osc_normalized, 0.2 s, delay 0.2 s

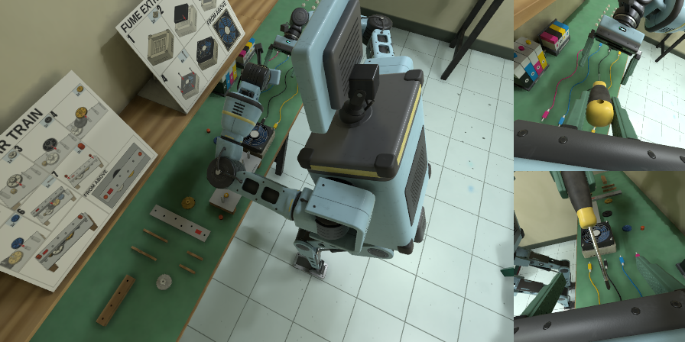R 456 -308 993, 0 85 -53, 100 1 1, 110. L 448 -193 1071, 9 -75 -65, -98 -18 7, 32. Base. Camera 119 595 1892, 21 -43 -88, -90 -43 0

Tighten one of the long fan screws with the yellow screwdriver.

[-0.001, 0.004, -0.026, -0.046, 0.000, -0.001, -1.00, -0.024, 0.055, 0.005, 0.092, 0.094, 0.168, 1.00, 0.000, 0.000, 0.000]
